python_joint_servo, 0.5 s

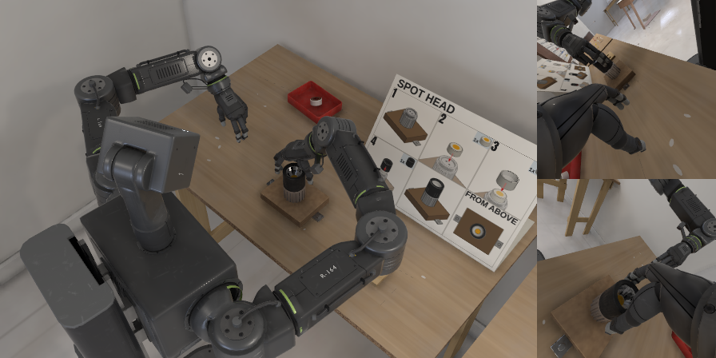R joints 91 9 -89 78 118 -65 -49, 464 120 102, 0 0 -100, -38 92 0, 74, tips 13 -4 105, 20 83 105, 6 82 106, -8 34 55, -18 33 50. L joints 82 77 -83 90 125 -80 -78, 449 368 78, -1 -1 -100, -4 100 -1, 64, tips 12 -1 105, 20 -77 105, 5 -78 105, -8 -34 55, -18 -33 50. Torso joints 650. Base. Camera -114 -587 1156, 37 53 -76, 78 -62 -5
right.servo_j([1.588, 0.150, -1.562, 1.356, 2.055, -1.130, -0.860])
right.gripper.move(0.074)
right.move_thumb(0.013, -0.004, 0.105)
right.move_index(0.020, 0.083, 0.105)
right.move_middle(0.006, 0.082, 0.106)
right.move_ring(-0.008, 0.034, 0.055)
right.move_little(-0.018, 0.033, 0.050)
left.servo_j([1.439, 1.345, -1.454, 1.578, 2.177, -1.404, -1.361])
left.gripper.move(0.064)
left.move_thumb(0.012, -0.001, 0.105)
left.move_index(0.020, -0.077, 0.105)
left.move_middle(0.005, -0.078, 0.105)
left.move_ring(-0.008, -0.034, 0.055)
left.move_little(-0.018, -0.033, 0.050)
torso.move(0.650)
base.move(0.000, 0.000, 0.000)

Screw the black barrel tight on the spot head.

right.servo_j([1.638, 0.006, -1.652, 1.090, 2.302, -1.362, -1.360])
left.servo_j([1.463, 1.345, -1.486, 1.579, 2.183, -1.396, -1.365])
left.move_ring(-0.008, -0.034, 0.056)
left.move_little(-0.018, -0.033, 0.049)
torso.move(0.651)
